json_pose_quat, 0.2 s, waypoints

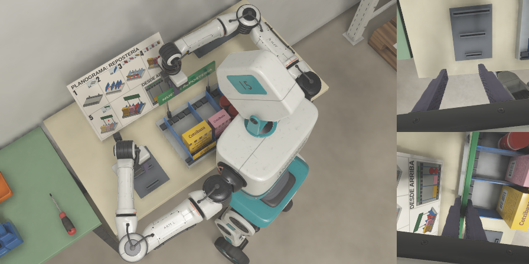R 460 -15 220, 0 0 -100, -96 26 0, 10. L 350 331 193, 0 0 -100, -21 -98 0, 64. Base. Camera -198 576 1852, 27 -29 -92, -77 -63 -3
{"right": {"position": [0.460, -0.015, 0.220], "rotation": [0.001, -0.606, 0.795, -0.001], "gripper": 0.010}, "left": {"position": [0.350, 0.331, 0.193], "rotation": [0.000, 0.995, -0.105, 0.000], "gripper": 0.064}, "base": [0.000, 0.000, 0.000]}

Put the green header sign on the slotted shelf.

{"right": {"position": [0.460, -0.015, 0.219], "rotation": [0.000, -0.606, 0.795, -0.001], "gripper": 0.030}}
